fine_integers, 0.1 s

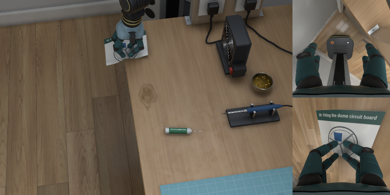R 127 -555 16, -11 -9 -99, 69 71 -14, 11, tips 18 -15 131, 19 12 130, -19 10 130, -19 -15 131. L 347 -17 101, 0 0 -100, 0 -100 0, 112, tips 19 66 131, 19 -66 131, -19 -66 131, -19 66 131. Camera 732 -1248 1121, -33 44 -83, 80 60 -1
12654,-55479,1563,-11467,-28478,1955,1126,1844,-1515,13122,1857,1231,12998,-1857,1002,12973,-1857,-1478,13144,34668,-1699,10148,-31390,-3,16,11170,1857,6612,13103,1857,-6616,13100,-1857,-6616,13100,-1857,6616,13100

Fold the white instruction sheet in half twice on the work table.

14901,-54629,1725,-11190,-27734,4280,1495,1844,-1513,13055,1857,1659,13116,-1857,1403,13073,-1857,-1465,13171,34686,-1701,10135,-31404,-6,18,11170,1857,6612,13103,1857,-6616,13100,-1857,-6616,13100,-1857,6616,13100
